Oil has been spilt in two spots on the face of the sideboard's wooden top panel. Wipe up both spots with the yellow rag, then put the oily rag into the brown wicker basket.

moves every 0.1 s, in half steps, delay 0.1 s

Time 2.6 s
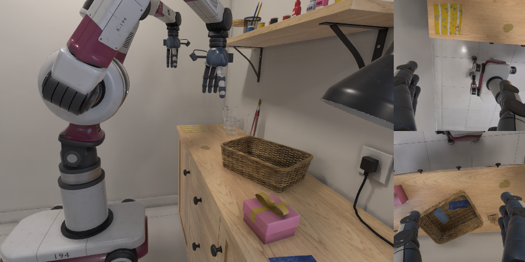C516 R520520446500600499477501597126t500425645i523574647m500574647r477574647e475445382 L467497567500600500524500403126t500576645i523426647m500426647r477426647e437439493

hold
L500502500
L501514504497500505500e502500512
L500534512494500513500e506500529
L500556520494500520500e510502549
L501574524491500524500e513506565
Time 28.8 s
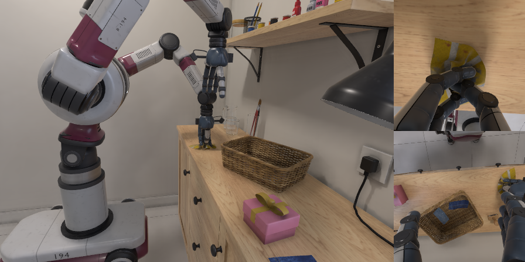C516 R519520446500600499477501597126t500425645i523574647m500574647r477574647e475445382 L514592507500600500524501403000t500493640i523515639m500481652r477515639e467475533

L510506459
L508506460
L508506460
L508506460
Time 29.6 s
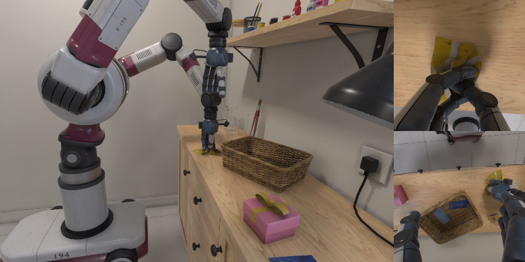C516 R519520446500600499477501597126t500425645i523574647m500574647r477574647e475445382 L518592489500600501524501403000t500493640i523515639m500481652r477515639e473478521

L508506460
L505506475
L502506489
hold
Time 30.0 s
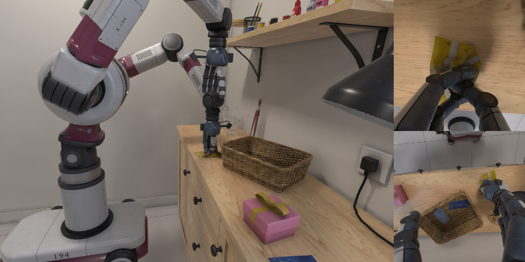C516 R519520446500600499477501597126t500425645i523574647m500574647r477574647e475445382 L519592483500600501524501403000t500492639i523515639m500481652r477515639e474478517

hold
R501502484e507506482
R502502467498500500500e513512461
R502502447496500499500e517518442
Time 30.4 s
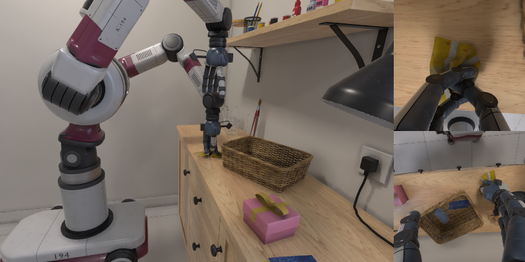C516 R519520445500600499477501597126t500425645i523574647m500574647r477574647e476446381 L519592482500600500524500403000t500493640i523515639m500481652r477515639e474478516

R500502431494500499500e516524427
R498504419494500499500e517534413
R500504410494500499500e510538408
R502504406492500500500e507542411
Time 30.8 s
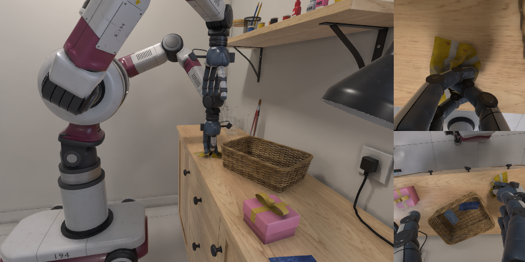C516 R519521429501600495477505597126t500425645i523574647m500574647r477574647e479453360 L519592482500600500524500403000t500493640i523515639m500481652r477515639e474478517

R502504406491500498500e495534422
R501504404491500498500e489534423
R497504403492500500500e486540421
R495506405492500500500e482536432
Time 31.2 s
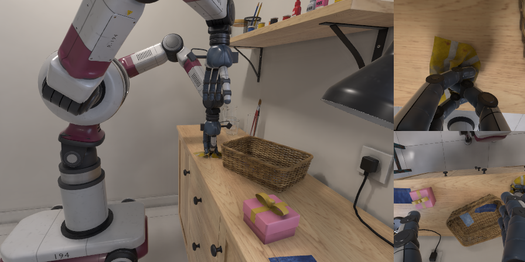C516 R519521411503600491477510597126t500425645i523574647m500574647r477574647e478459347 L519592482500600500524500403000t500492639i523515639m500481652r477515639e474478517

R496506409490500500500
R497504415492500500500
R497502423492500500500e480534449
R498502439e490538459
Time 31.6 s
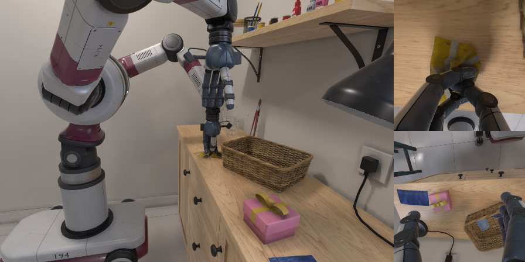C516 R518522391503599486478515596126t500425645i523574647m500574647r477574647e473466332 L519592482500600500524500403000t500493640i523515639m500481652r477515639e474478517

R502502459496502499500e495526476
R502502479496502501500
R501500494
hold
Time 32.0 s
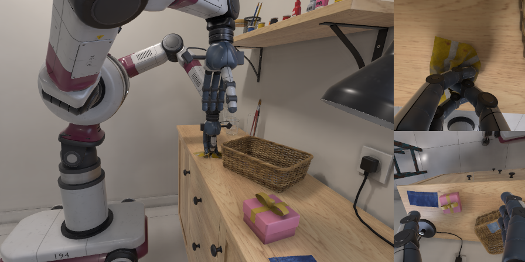C516 R518523381504598483478517596126t500425645i523574647m500574647r477574647e471472326 L519592482500600500524500403000t500493640i523515639m500481652r477515639e474478517

hold
hold
hold
hold
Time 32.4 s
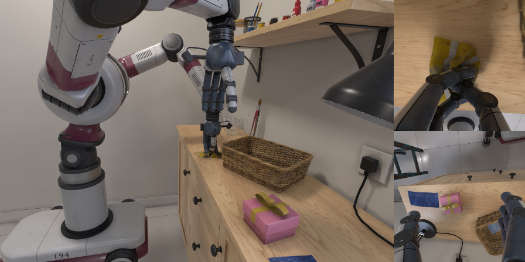C516 R518523381503598482478518596126t500425645i523574647m500574647r477574647e471472326 L519592482500600500524500403000t500492639i523515639m500481652r477515639e474478517

hold
L504506520
L506506540
R502500502 L506506552
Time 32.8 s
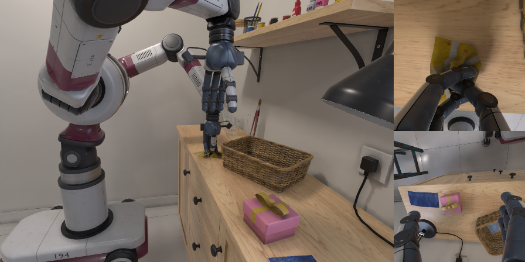C516 R518523381503598482478518596126t500425645i523574647m500574647r477574647e471472326 L520592483500600500524500403000t500493640i523515639m500481652r477515639e474478517

L503506555e494508540
L500506553e492506540
L496506554e489502537
L492506553e490502533
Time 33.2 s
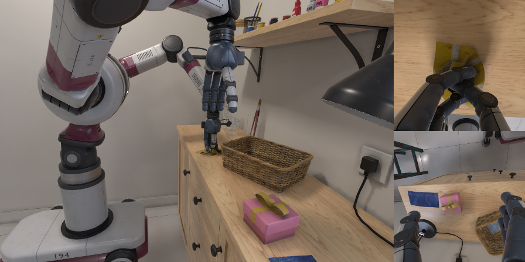C516 R518523381503598482478518596126t500425645i523574647m500574647r477574647e471472326 L521592494500600500524500403000t500493640i523515639m500481652r477515639e472479525

L490506551e487500535
L488506551
L488506553
L486504552
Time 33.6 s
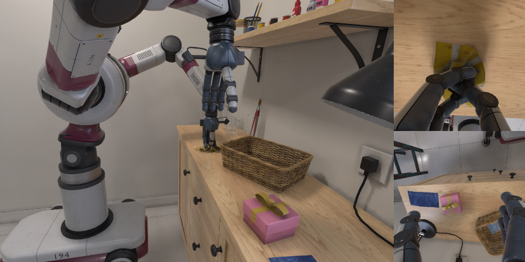C516 R518523381503598482478518596126t500425645i523574647m500574647r477574647e471472326 L519592505500600500524500403000t500494640i523515639m500482652r477515639e469478533

L481504547
L470504533
L462504512
L467504488e493486497
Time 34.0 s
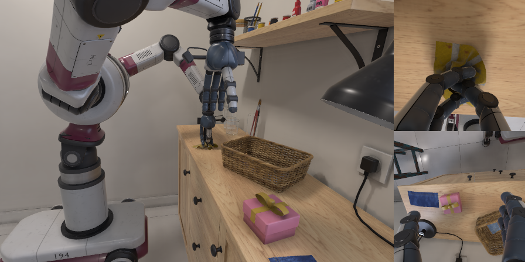C516 R518523381503598482478518596126t500425645i523574647m500574647r477574647e471472326 L514592512500600500524500403000t500494640i523515639m500482652r477515639e465475537

L477504468e503492485
L491504455e511496473
L502504451e516502468
L508504449e516504468
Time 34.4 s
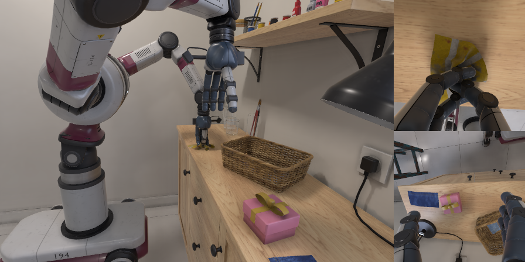C516 R518523381503598482478518596126t500425645i523574647m500574647r477574647e471472326 L510592507500600500524500403000t500493639i523515639m500481652r477515639e466474534

L511504451e516506468
L513504451e516508468
L516504456e517512472
L526504475e512514487
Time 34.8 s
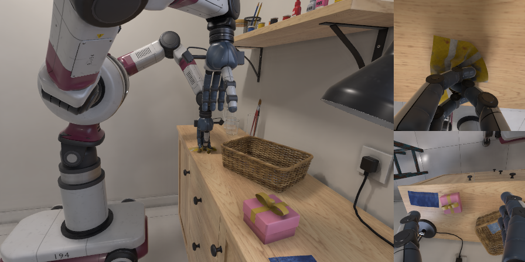C516 R518522381503598482478518596126t500425645i523574647m500574647r477574647e471472326 L512592497500600500524500403000t500494640i523515639m500481652r477515639e469474527

L533502500e509520504
L521504524
L504504542
L494504550
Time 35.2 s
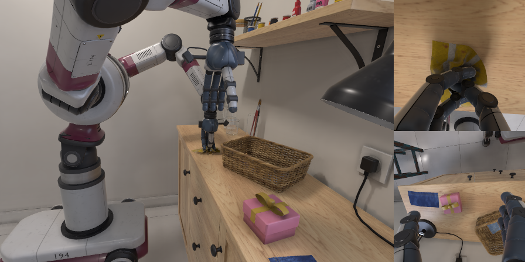C516 R518523381503598482478518596126t500425645i523574647m500574647r477574647e471472326 L517592495499600500524500403000t500493640i523515639m500481652r477515639e471477526

L490506551
L490506551
L487506549e487504535
L483506548e483500536
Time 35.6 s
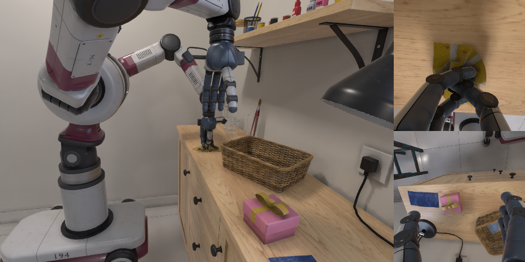C516 R518523381503598483478518596126t500425645i523574647m500574647r477574647e471472326 L516592505500600500524500403000t500493639i523515639m500481652r477515639e468476533

L479506539e485498527
L485506507
L495506476
L504506456
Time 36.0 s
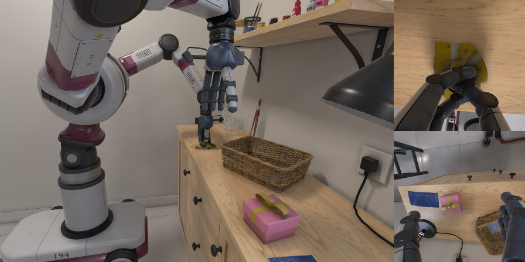C516 R518522381503598482478518596126t500425645i523574647m500574647r477574647e471472326 L513592511500600500524500403000t500494640i523515639m500482652r477515639e466476537

L508504449
L510506449
L510506449e517510472
L510506449
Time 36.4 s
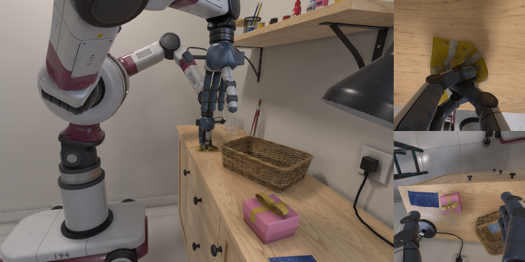C516 R518523381503598482478518596126t500425645i523574647m500574647r477574647e471472326 L515592502500600501524501403000t500493640i523515639m500481652r477515639e469475530

L511504451
L510504449
L510504449
L511504451
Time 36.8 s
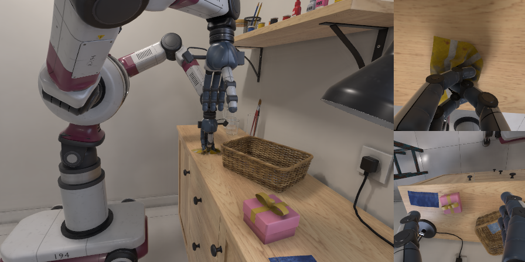C516 R518523381503598482478518596126t500425645i523574647m500574647r477574647e471472326 L517592490500600501524501403000t500493639i523515639m500481652r477515639e472477521

L511504455e511512475
L506504470e507510486
Le504506497
hold
